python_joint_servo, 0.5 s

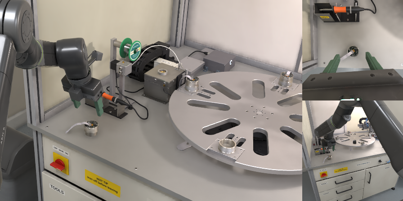R joints -29 56 59 -10 47 29, 725 263 104, 33 4 -94, 9 -100 -1, 72. Torso joints 480. Camera -201 -512 838, 74 44 -50, 54 -84 6
arm.servo_j([-0.505, 0.982, 1.034, -0.172, 0.813, 0.512])
arm.gripper.move(0.072)
torso.move(0.480)

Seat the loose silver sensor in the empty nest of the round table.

arm.servo_j([-0.548, 1.050, 0.989, -0.299, 0.892, 0.988])
